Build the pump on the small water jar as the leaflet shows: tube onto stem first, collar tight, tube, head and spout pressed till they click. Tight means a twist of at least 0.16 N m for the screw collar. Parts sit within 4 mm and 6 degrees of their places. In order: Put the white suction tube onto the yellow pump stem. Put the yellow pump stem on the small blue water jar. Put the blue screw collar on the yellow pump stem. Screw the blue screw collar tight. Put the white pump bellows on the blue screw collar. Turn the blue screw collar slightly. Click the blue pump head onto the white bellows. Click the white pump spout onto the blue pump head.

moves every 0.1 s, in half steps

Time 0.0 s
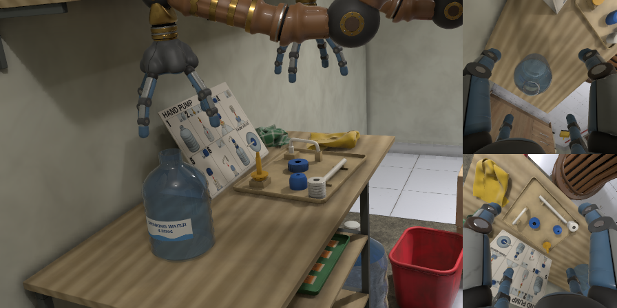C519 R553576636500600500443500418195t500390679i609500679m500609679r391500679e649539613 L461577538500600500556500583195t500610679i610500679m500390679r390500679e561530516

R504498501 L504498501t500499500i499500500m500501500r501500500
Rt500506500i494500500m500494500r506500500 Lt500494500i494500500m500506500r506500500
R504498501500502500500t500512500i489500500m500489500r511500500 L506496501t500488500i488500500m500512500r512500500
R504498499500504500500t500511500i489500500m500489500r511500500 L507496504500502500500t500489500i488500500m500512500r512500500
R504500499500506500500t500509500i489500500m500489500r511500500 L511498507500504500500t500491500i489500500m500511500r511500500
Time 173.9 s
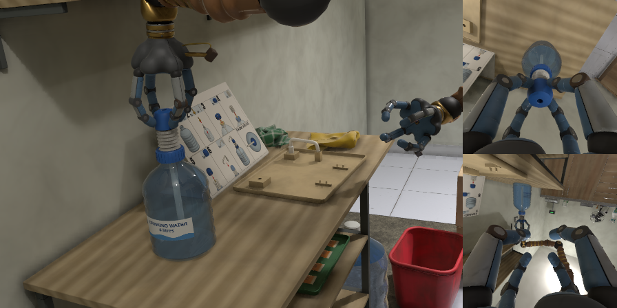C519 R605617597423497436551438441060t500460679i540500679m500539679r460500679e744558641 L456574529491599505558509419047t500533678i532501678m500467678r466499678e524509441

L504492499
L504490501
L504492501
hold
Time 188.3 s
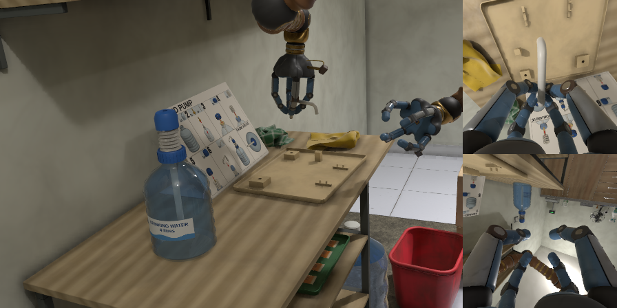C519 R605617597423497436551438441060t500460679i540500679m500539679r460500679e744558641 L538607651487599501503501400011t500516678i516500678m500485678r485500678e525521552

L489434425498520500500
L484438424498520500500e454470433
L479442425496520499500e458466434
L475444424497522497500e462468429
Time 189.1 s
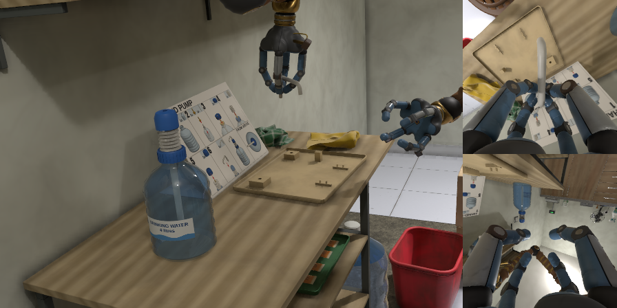C519 R605617597423497436551438441060t500460679i540500679m500539679r460500679e744558641 L529583620487599505472501404011t500516678i516500678m500485678r485500678e507508517

L466454411498522500500e481464411
L463454415496522499500e483460407
L460456418497522497500e490462413
L457462422499522498500e496466408
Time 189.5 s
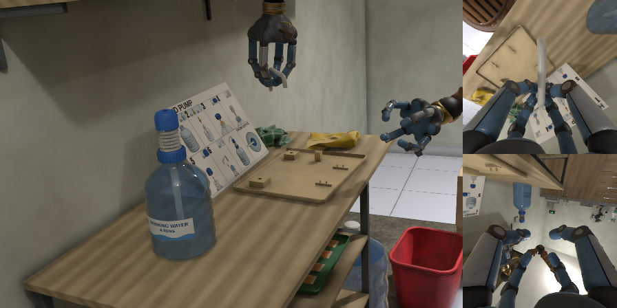C519 R605617597423497436551438441060t500460679i540500679m500539679r460500679e744558641 L519572599489599506454500411011t500516678i516500678m500485678r485500678e504500496

L455466423498522500500e501470412
L455470423498522500500e506472415
L452472425498520500500e510470418
L449474424500520500500t501476484i466502475e515470415
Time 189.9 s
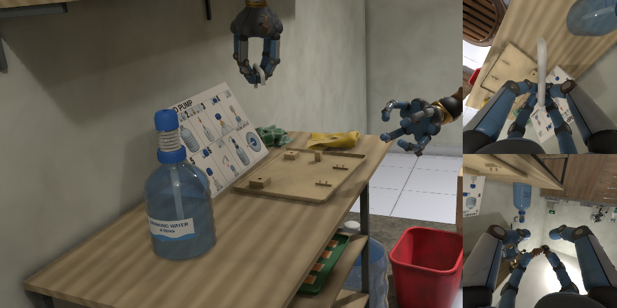C519 R605617597423497436551438441060t500460679i540500679m500539679r460500679e744558641 L509566582490599508440500420011t500516678i516500678m500485678r485500678e505494475

L445474423500520500500t501476484
L443476422498518500500t501476484m500533476r533502475
L442476424498518500500t501476484
L440478424500518500500t501476484e527478430
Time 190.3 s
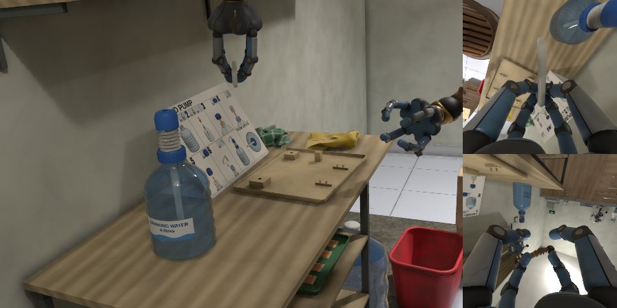C519 R605617597423497436551438441060t500460679i540500679m500539679r460500679e744558641 L496561565492599509428500430011t500516678i516500678m501485678r485500678e511489457

L436480423500518500500t501476484e529478433
L436484423500518502500t501476484e528482443
L436488427500518502500t502476484e526488451
L438492432498518500500t502476484e522492462
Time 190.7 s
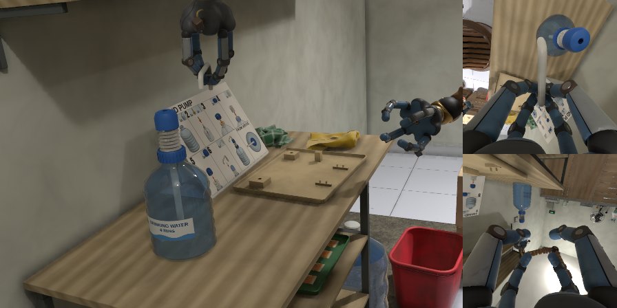C519 R605617597423497436551438441060t500460679i540500679m500539679r460500679e744558641 L481558548493599511419500441011t500516678i516500678m501485678r485500678e517485442

L441496436498516500500t502476484e521498466
L444500443500512502500t502476484e517494473
L446502452500508502500t502476484
L452504461500506502500t502476484
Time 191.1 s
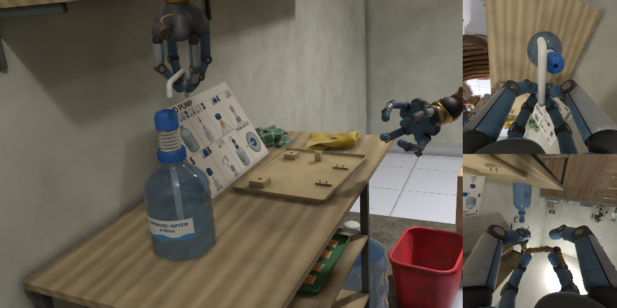C519 R605617597423497436551438441060t500460679i540500679m500539679r460500679e744558641 L468558536494599511414501449011t500516678i516500678m501485678r485500678e521484436

L458506471500504502500t502476484
L463504476500504502500t502476484
L468504480t502476484m499532476
L475502484500502502500t502476484
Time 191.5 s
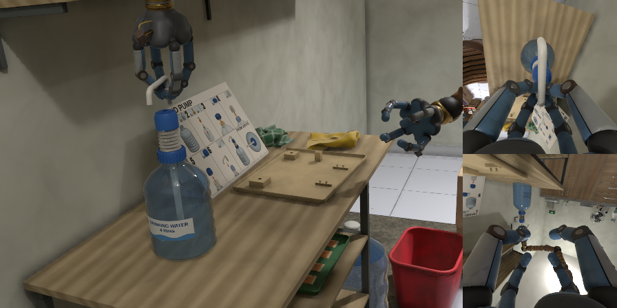C519 R605617597423497436551438441060t500460679i540500679m500539679r460500679e744558641 L459560530494599511413500451011t500516678i516500678m500485678r485500678e522485436

L482500487t502476484
L488500491500502502500t502476484r533503475
L495498495t502476484e497494503
Lt502476484
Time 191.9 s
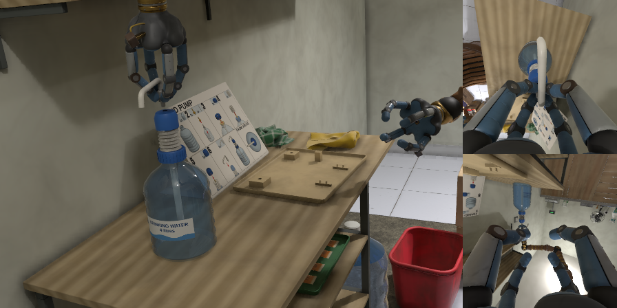C519 R605617597423497436551438441060t500460679i540500679m500539679r460500679e744558641 L456560529494599511412500453011t500516678i516500678m500485678r485500678e522485436

Lt502476484
Lt502476484
L502498500t502476484
Lt502476484
L504500501499500498500t502476484
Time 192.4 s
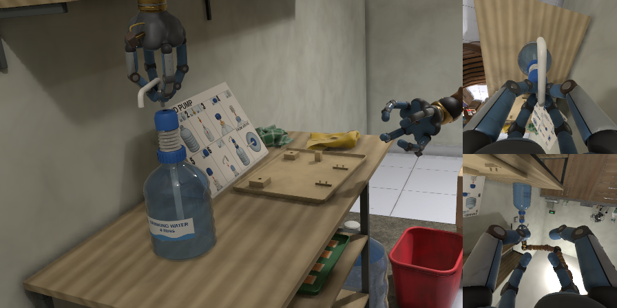C519 R605617597423497436551438441060t500460679i540500679m500539679r460500679e744558641 L456560529494599511412500453011t500516678i516500678m500485678r485500678e522485436

L505502503t502476484
L505504505499500498500t502476484
L505506505499500498500t502476484m500532477
L505506505497500497500t502476484
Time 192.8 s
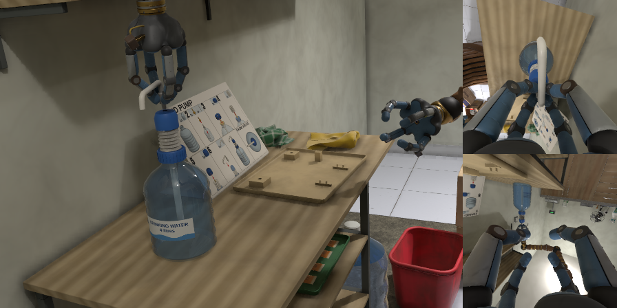C519 R605617597423497436551438441060t500460679i540500679m500539679r460500679e744558641 L456562529496599510412501452011t500516678i516500678m500485678r485500678e521485438

L503504503t502476484
Lt502476484
Lt502476484i465502475
Lt502476484
Lt502476484
Lt502476484
Lt502476484
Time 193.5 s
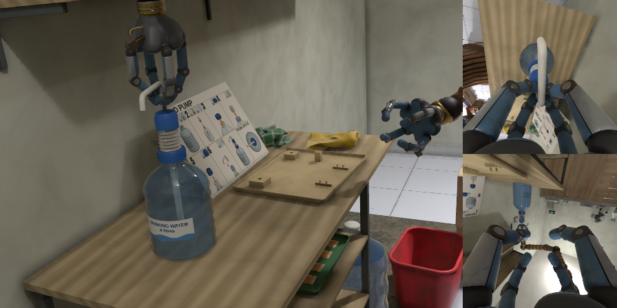C519 R605617597423497436551438441060t500460679i540500679m500539679r460500679e744558641 L456562529497600509412501452011t500516678i516500678m500485678r485500678e520485439

L505498503t502476484
L507498506t502476484
Lt502476484r532502476
Lt502476484i465502474
Lt502476484
Lt502476484m499531477
L502496499t502476484
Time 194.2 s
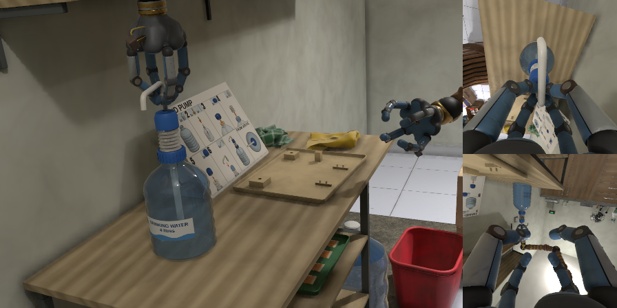C519 R605617597423497436551438441060t500460679i540500679m500539679r460500679e744558641 L457563530497600509412501452011t500516678i516500678m500485678r485500678e520486439

L501498496t502476484
Lt502476484
L503500497t502476484
Lt502476484
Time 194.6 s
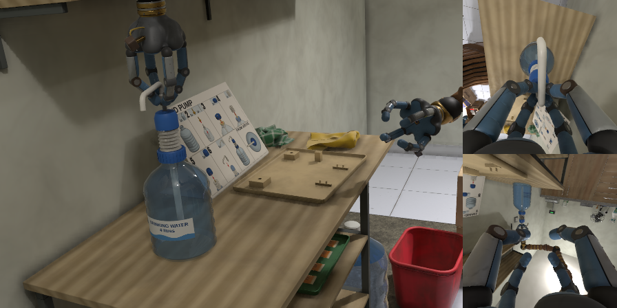C519 R605617597423497436551438441060t500460679i540500679m500539679r460500679e744558641 L456563530497600509412501453011t500516678i516500678m500485678r485500678e520486439

Lt502476484
Lt502476484
Lt502476484
Lt502476484
Lt502476484
L502500500t502476484
L502502500t502476484r532503476
L504502499t502476484
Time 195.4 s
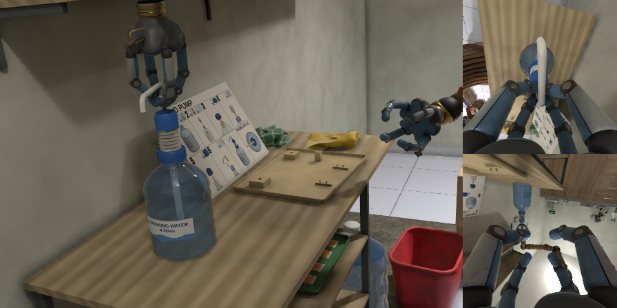C519 R605617597423497436551438441060t500460679i540500679m500539679r460500679e744558641 L456564529497600509412501452011t500516678i516500677m500485678r485500678e520486439

L504502499t503476484
L504504501t503476484m500531478
L504506501t503476484
L504506501t503476484
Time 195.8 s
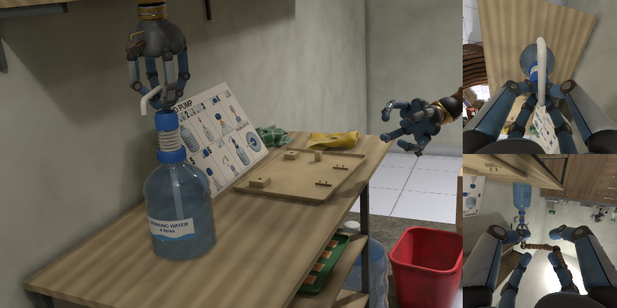C519 R605617597423497436551438441060t500460679i540500679m500539679r460500679e744558641 L457565529497600509412502452011t500516678i516500677m500485678r485500678e520487439

L502504500t503476484
L504502501t503476484
L504504501t503476484
L504506501t503476484
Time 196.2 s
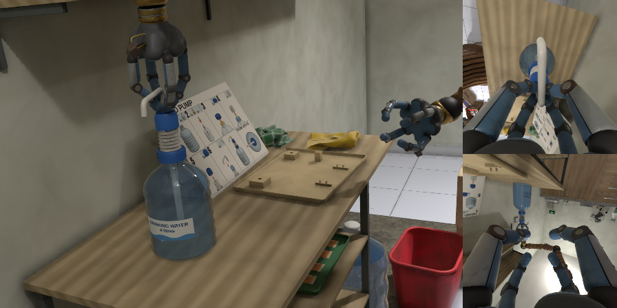C519 R605617597423497436551438441060t500460679i540500679m500539679r460500679e744557641 L457566529497600509412501452011t500516678i515500677m500485678r485500678e520488439

L504506501t503476484
L504508501t503476484
Lt503476484
L504508499t503476484i466502475
Lt503476484
Lt503476484i465502474
Lt503476484
Lt503476484
L504512501t503476484
Lt503476484
Lt503476484i467503476
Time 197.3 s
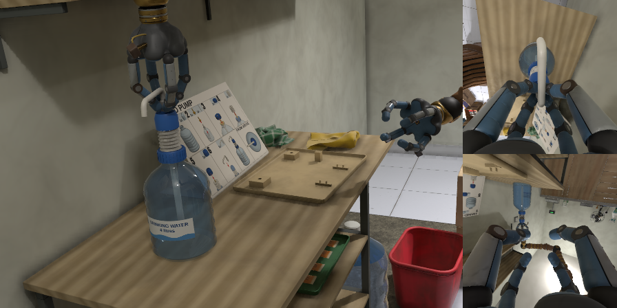C519 R605617597423497436551438441060t500460679i540500679m500539679r460500679e744558641 L457566529496600509412501452011t500516678i515500677m500485678r485500678e520488439

L502512500t503476484
L502508500t503476484
L504504501t503476484e497498503
L502500500t503476484i466502475e498492501
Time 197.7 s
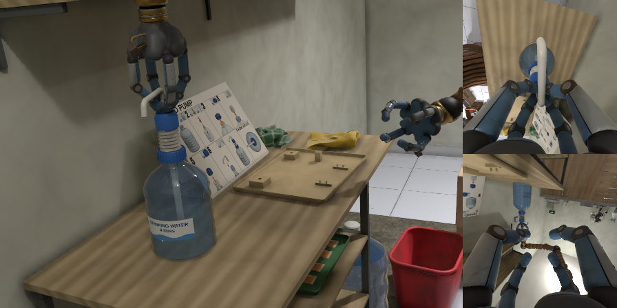C519 R605617597423497436551438441060t500460679i540500679m500539679r460500679e744558641 L456566529496600509412501452011t500516678i515500677m500485678r485500678e520488439

L502496500t503476484i465502474e497496503
L504492501t503476484
L504490499t503476484
Lt503476484
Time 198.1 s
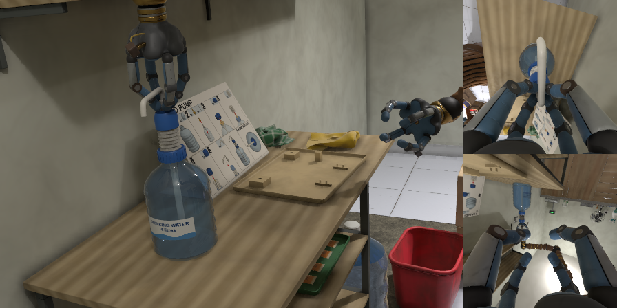C519 R605617597423497436551438441060t500460679i540500679m500539679r460500679e744558641 L456566529497600509412501452011t500516678i515500677m500485678r485500678e520487439

Lt503476484
Lt503476484
Lt503476484
Lt503476484
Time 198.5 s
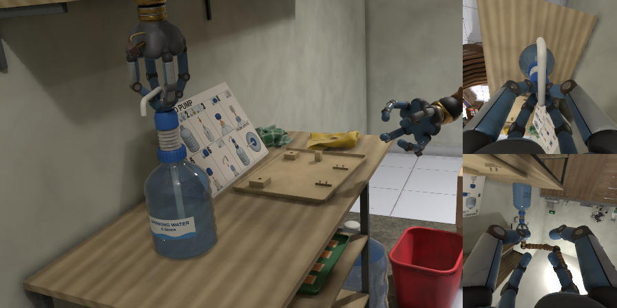C519 R605617597423497436551438441060t500460679i540500679m500539679r460500679e744558641 L456565529497600509412501452011t500516678i515500677m500485678r485500678e520487439

Lt503476484
Lt503476484
Lt503476484i465503474
Lt503476484r532503477
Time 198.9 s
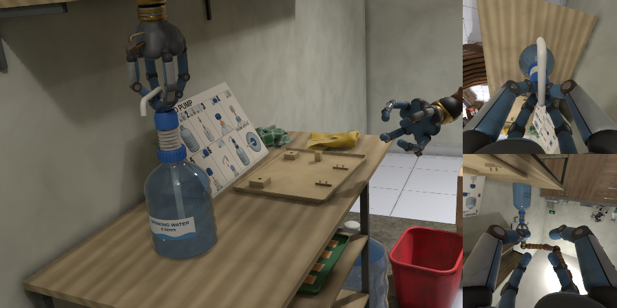C519 R605617597423497436551438441060t500460679i540500679m500539679r460500679e744558641 L456565529497600509412501452011t500516678i515500677m500485678r485500678e520487439

Lt503476484
Lt503476484
Lt503476484
Lt503476484
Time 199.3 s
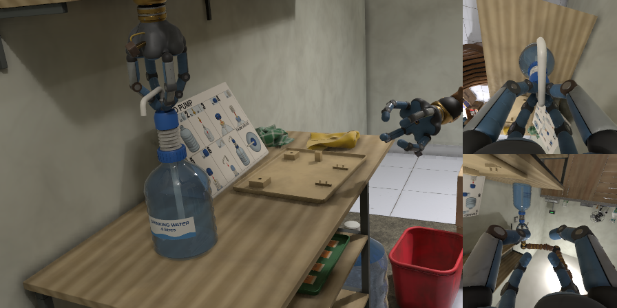C519 R605617597423497436551438441060t500460679i540500679m500539679r460500679e744558641 L456565529497600509412501452011t500516678i515500677m500485678r485500678e520487439

Lt503476484
Lt503476484
Lt503476484
Lt503476484
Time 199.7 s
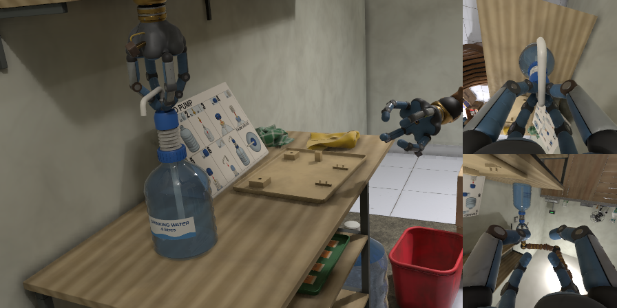C519 R605617597423497436551438441060t500460679i540500679m500539679r460500679e744558641 L456565529497600509412501452011t500516678i515500677m500485678r485500678e520487439

Lt503476484
Lt503476484
Lt503476484
L504496501t503476484
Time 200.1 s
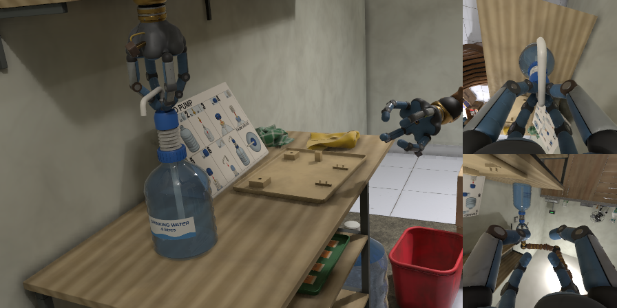C519 R605617597423497436551438441060t500460679i540500679m500539679r460500679e744558641 L456565529497600509412501452011t500516678i515500677m500485678r485500678e520487439

L504498501t503475484
L504500501t503475484
Lt503475484
L504500501t503475483m500530478
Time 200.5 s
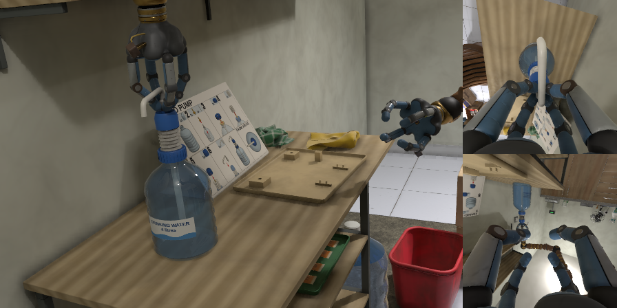C519 R605617597423497436551438441060t500460679i540500679m500539679r460500679e744558641 L456566529497600509412501452011t500516678i515500677m500485678r485500678e520487439

Lt503475483
L502500499t503475483
Lt503475483
Lt503475483
Lt503475483
L504500501t503475483
L505500503t503475483
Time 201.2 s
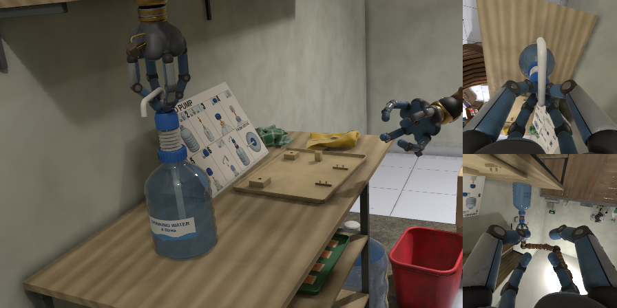C519 R605617597423497436551438441060t500460679i540500679m500539679r460500679e744558641 L457566530497600509412501452011t500516678i515500677m500485678r485500678e520487439

L507500504t503475483
L507500504t503475483
Lt503475483r531503477
Lt503475483i466503475m500530479
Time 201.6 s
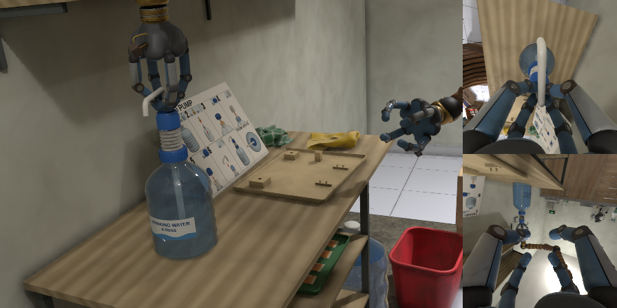C519 R605617597423497436551438441060t500460679i540500679m500539679r460500679e744558641 L457566530497600509412501452011t500516678i515500677m500485678r485500678e520487439

Lt503475483
Lt503475483i465503474
Lt502481488i472502482m500523485r525502484
Lt501493497i490501495m500508496r509501496
Lt500501500i501500500m500499500r499500500
Lt500501500i501500500m500499500
Lt500502499i502500499m500499499r499500499
Lt500502499i502500499m500498499r498500499
Lt500506500i506500500m500494500r494500500
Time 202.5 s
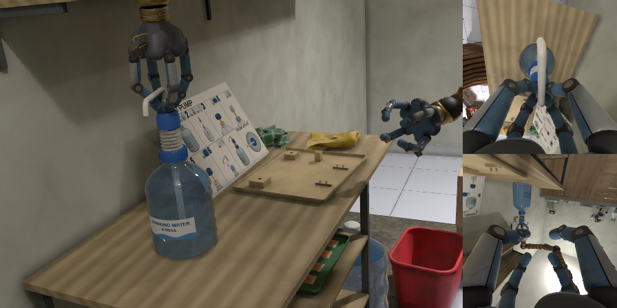C519 R605617597423497436551438441060t500460679i540500679m500539679r460500679e744558641 L457566530497600509412501452017t500519678i518500677m500482678r482500678e520487439

Lt500513500i514500501m500486500r486500500
Lt500521501i522500502m500483501r483500501
Lt500521501i523500502
Lt500507501i520500502r493500501
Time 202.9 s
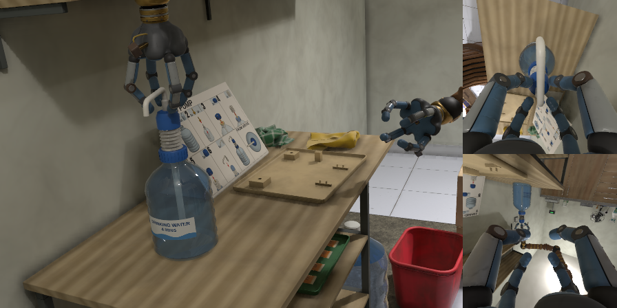C519 R605617597423497436551438441060t500460679i540500679m500539679r460500679e744558641 L457566530497600509412501452055t500540679i538500678m500466678r465500679e520487439

Lt500498500i510500501
Li497500500
Lt500497500i492500500
hold
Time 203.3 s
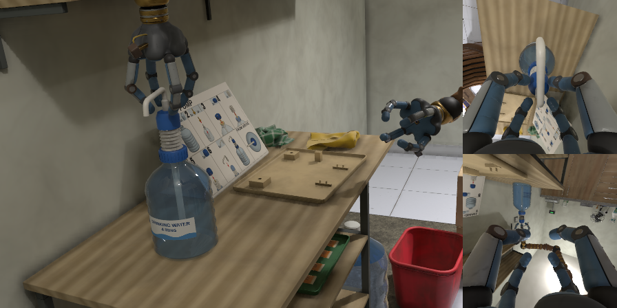C519 R605617597423497436551438441060t500460679i540500679m500539679r460500679e744558641 L457566530497600509412501452052t500536679i539500679m500464679r465500679e520487439

hold
hold
hold
L504494501
L504488501501500502500
